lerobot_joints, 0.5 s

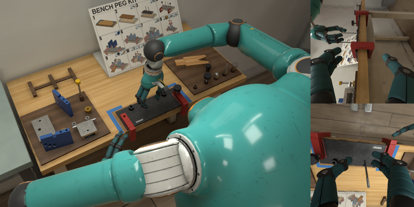R joints 88 31 -70 97 79 -89 -15, 428 18 91, 1 3 -100, -14 99 3, 46, tips 0 -33 146, 12 31 147, -12 31 147. L joints 47 67 -101 97 -121 -58 169, 365 178 -11, 54 -84 -1, 1 2 -100, 98, tips 0 58 146, 12 -57 147, -12 -57 147. Torso joints 461. Base. Camera -203 425 934, 54 -37 -75, -53 -85 3
{"right_j1.pos": 88.4, "right_j2.pos": 30.5, "right_j3.pos": -70.5, "right_j4.pos": 96.7, "right_j5.pos": 78.9, "right_j6.pos": -88.6, "right_j7.pos": -14.7, "right_grip.pos": 37, "right_thumb_x.pos": 0.0, "right_thumb_y.pos": -32.6, "right_thumb_z.pos": 145.5, "right_index_x.pos": 11.5, "right_index_y.pos": 31.0, "right_index_z.pos": 146.8, "right_middle_x.pos": -11.5, "right_middle_y.pos": 30.9, "right_middle_z.pos": 146.8, "left_j1.pos": 46.9, "left_j2.pos": 66.6, "left_j3.pos": -101.2, "left_j4.pos": 96.6, "left_j5.pos": -121.1, "left_j6.pos": -58.5, "left_j7.pos": 169.2, "left_grip.pos": 78, "left_thumb_x.pos": 0.0, "left_thumb_y.pos": 58.2, "left_thumb_z.pos": 145.7, "left_index_x.pos": 11.5, "left_index_y.pos": -57.1, "left_index_z.pos": 146.5, "left_middle_x.pos": -11.5, "left_middle_y.pos": -56.8, "left_middle_z.pos": 147.1, "t1.pos": 461.1, "forward.pos": 0.0, "left.pos": 0.0, "turn_left.pos": 0.0}

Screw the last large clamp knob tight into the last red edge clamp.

{"right_j1.pos": 84.6, "right_j2.pos": 51.0, "right_j3.pos": -66.1, "right_j4.pos": 108.2, "right_j5.pos": 84.1, "right_j6.pos": -90.3, "right_j7.pos": -35.2, "right_grip.pos": 37, "right_thumb_x.pos": 0.0, "right_thumb_y.pos": -33.0, "right_thumb_z.pos": 145.5, "right_index_x.pos": 11.5, "right_index_y.pos": 31.1, "right_index_z.pos": 146.8, "right_middle_x.pos": -11.5, "right_middle_y.pos": 31.1, "right_middle_z.pos": 146.7, "left_j1.pos": 48.3, "left_j2.pos": 65.0, "left_j3.pos": -100.9, "left_j4.pos": 96.0, "left_j5.pos": -121.1, "left_j6.pos": -56.7, "left_j7.pos": 169.8, "left_grip.pos": 77, "left_thumb_x.pos": 0.0, "left_thumb_y.pos": 58.1, "left_thumb_z.pos": 145.7, "left_index_x.pos": 11.5, "left_index_y.pos": -56.8, "left_index_z.pos": 146.6, "left_middle_x.pos": -11.5, "left_middle_y.pos": -56.5, "left_middle_z.pos": 147.2, "t1.pos": 461.1, "forward.pos": 0.0, "left.pos": 0.2, "turn_left.pos": 0.0}
